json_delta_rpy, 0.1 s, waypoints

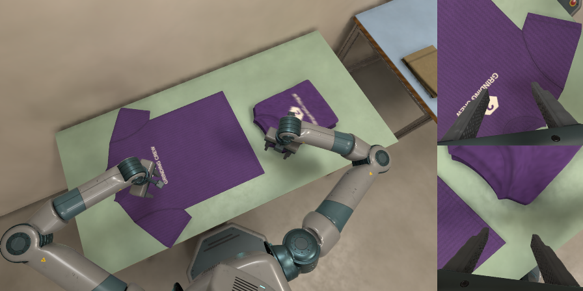R 437 -385 141, -1 0 -100, -78 -63 0, 77. L 505 149 171, 0 0 -100, -79 62 0, 77. Base. Camera 200 -48 1234, 32 -10 -94, -40 -92 -3

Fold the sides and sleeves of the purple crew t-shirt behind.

{"right": {"position": {"x": 19.9, "y": 24.2, "z": -24.1}, "rotation": {"roll": 0.3, "pitch": -0.4, "yaw": -8.3}, "grip": 0.56}, "left": {"position": {"x": -3.1, "y": 53.0, "z": -33.8}, "rotation": {"roll": 0.2, "pitch": 0.0, "yaw": 8.2}, "grip": 0.56}, "base": {"forward": -0.1, "left": 0.2, "turn_left": 0.0}}
